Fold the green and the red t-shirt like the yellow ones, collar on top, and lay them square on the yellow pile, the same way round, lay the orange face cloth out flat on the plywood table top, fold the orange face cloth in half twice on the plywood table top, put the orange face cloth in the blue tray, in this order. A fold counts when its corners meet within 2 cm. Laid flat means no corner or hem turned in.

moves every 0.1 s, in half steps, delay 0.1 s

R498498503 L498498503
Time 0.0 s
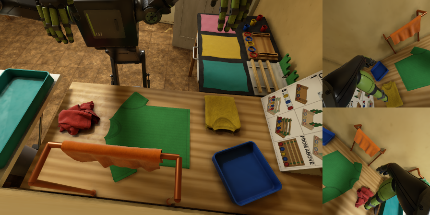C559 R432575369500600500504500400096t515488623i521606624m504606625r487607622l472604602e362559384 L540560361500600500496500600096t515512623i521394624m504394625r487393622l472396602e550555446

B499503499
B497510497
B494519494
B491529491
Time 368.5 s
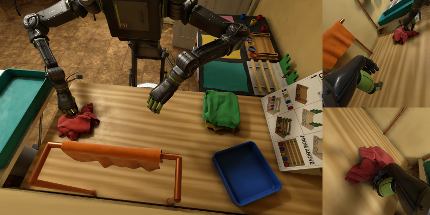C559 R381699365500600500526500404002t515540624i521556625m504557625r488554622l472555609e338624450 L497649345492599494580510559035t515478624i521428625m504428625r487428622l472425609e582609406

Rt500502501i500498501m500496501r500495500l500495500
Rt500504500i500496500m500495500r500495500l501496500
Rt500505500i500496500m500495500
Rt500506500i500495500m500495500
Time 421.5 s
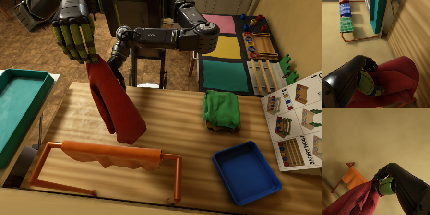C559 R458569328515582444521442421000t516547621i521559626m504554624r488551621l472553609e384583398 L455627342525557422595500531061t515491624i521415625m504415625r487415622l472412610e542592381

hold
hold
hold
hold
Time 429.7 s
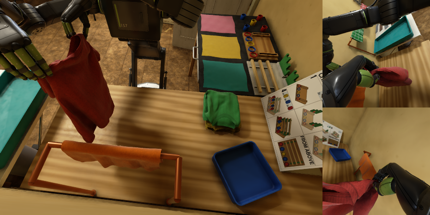C559 R423577325523595478567469433000t516547621i521559626m504554624r488551621l472553609e373587403 L429590377506597476592504539000t518452621i523439626m505445624r487449622l472447609e518569386

R448502517505490506500 L445468532516498512500
R450504518505488506500 L446468530516498512500
R448504517504490505500 L446470530516500512500e457484516
R451502517504490505500 L447472529515500510500e466472523
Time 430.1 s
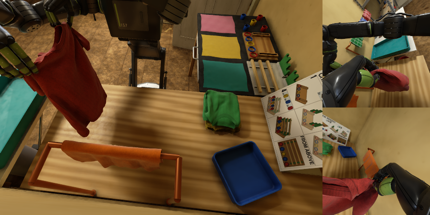C559 R410578328520597484574474438000t516547621i521559626m504554624r488551621l472553609e370586405 L416584384498599488591506540000t518452621i523439626m505445624r487449622l472447609e508566388

R462502515504492505500 L460476525511500508500e476470523
R473498510502494504500 L473482520509500509500e487476518
R488498506 L489490512e496488509
R500498503
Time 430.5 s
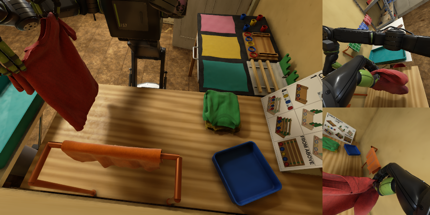C559 R402579331518597486578477441000t516547621i521559626m504554624r488551621l472553609e369585406 L407580389493600496591508541000t518452621i523439626m505445624r487449622l472447609e505560392

R503498502500500503500
hold
hold
hold
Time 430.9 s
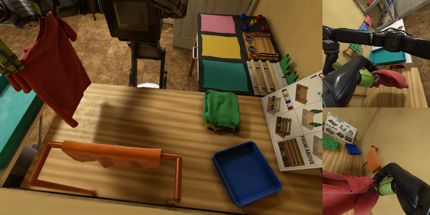C559 R402579331517598487578478441000t516547621i521559626m504554624r488551621l472553609e369585406 L408580389492600496591508541000t518452621i523439626m505445624r487449622l472447609e505560392

R503498502
L503496502
L505496503
hold
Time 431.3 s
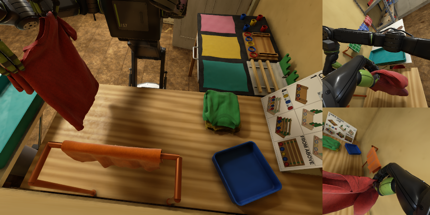C559 R402579331517598487578478441000t516547621i521559626m504554624r488551621l472553609e369585406 L407580389492600496591508541000t518452621i523439626m505445624r487449622l472447609e505560392

hold
hold
B501500500
B509503502
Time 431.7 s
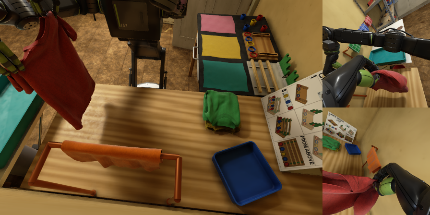C559 R402579331517598487578478441000t516547621i521559626m504554624r488551621l472553609e369585406 L408580390492600496591509541000t518452621i523439626m505445624r487449622l472447609e505560392

B521507505
B530511507
L509502484503500500500 B531512508
L507500490 B525509506
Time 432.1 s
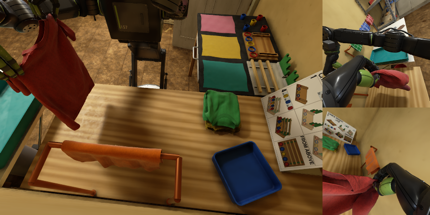C559 R406579320518598487579478443000t516547621i521559626m504554624r488551621l472553609e374584392 L411579380493600496590508542000t518452621i523439626m505445624r487449622l472447609e510560381

B513504503
hold
hold
hold
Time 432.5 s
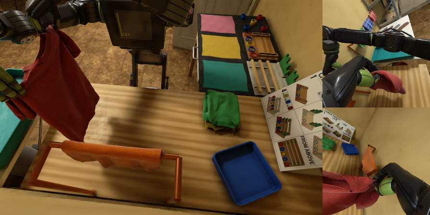C559 R409579314517598487579478443000t516547621i521559626m504554624r488551621l472553609e373585389 L414579373493600497590508543000t518452621i523439626m505445624r487449622l472447609e510559379

hold
hold
hold
hold
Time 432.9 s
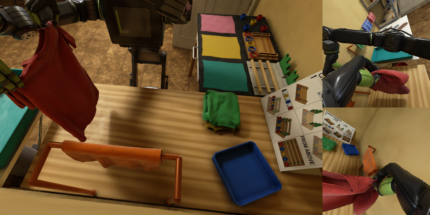C559 R409579314518598487579478443000t516547621i521559626m504554624r488551621l472553609e375584389 L413580373493600497590508543000t518452621i523439626m505445624r487449622l472447609e510560378

hold
R499494512498500499500
R503496507500500500500 L502498504
hold
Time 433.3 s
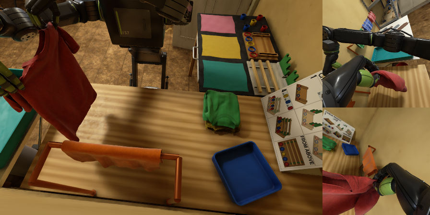C559 R409579315518597487579478443000t516547621i521559626m504554624r488551621l472553609e374585389 L413579374493600496590508542000t518452621i523439626m505445624r487449622l472447609e510560379

hold
hold
hold
hold
